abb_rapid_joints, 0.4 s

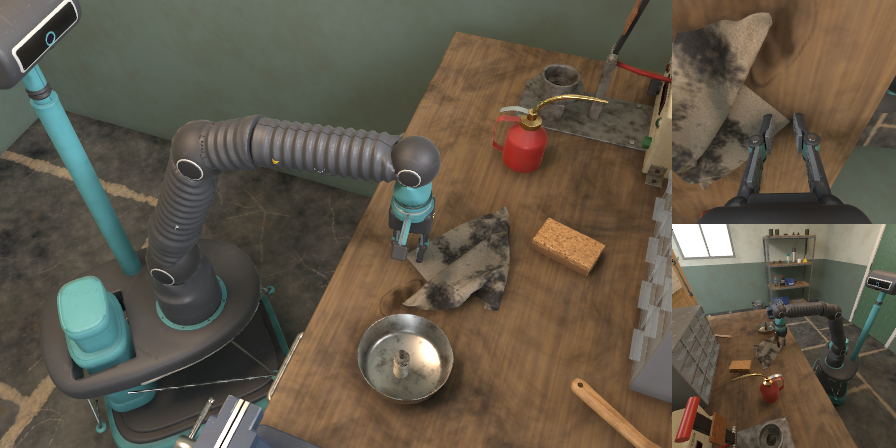R joints 40 17 68 0 95 -94, 473 -348 837, 0 0 -100, -81 59 0, 24. Torso joints 148. Camera 135 -962 1804, 19 59 -78, 93 -37 -5
MoveAbsJ [40.0,17.2,67.5,-0.1,95.1,-94.2], vmax, fine, tool0;
g_MoveTo 24.5;
Set_torso [148.3];

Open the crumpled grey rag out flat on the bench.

MoveAbsJ [40.0,18.8,65.4,-0.1,95.6,-93.6], vmax, fine, tool0;
g_MoveTo 0.0;
